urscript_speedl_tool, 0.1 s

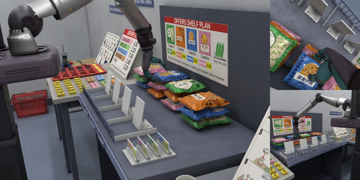R 90 414 1564, 68 70 21, -67 71 -21, 60, tips 15 9 124, 21 84 126, 4 85 125, -12 85 121, -28 87 109. Base. Camera 527, -3 30 95, 100 8 0

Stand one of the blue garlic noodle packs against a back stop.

speedl(in_tool([-0.001, -0.033, 0.011, 0.22, 0.03, -0.02]), a=5)
rq_move(95)
set_thumb([0.000, 0.000, 0.000])
set_index([0.000, 0.000, 0.000])
set_middle([0.000, 0.000, 0.000])
set_ring([0.000, 0.000, 0.000])
set_little([0.000, 0.000, 0.000])
set_base([0.000, 0.000, 0.00])
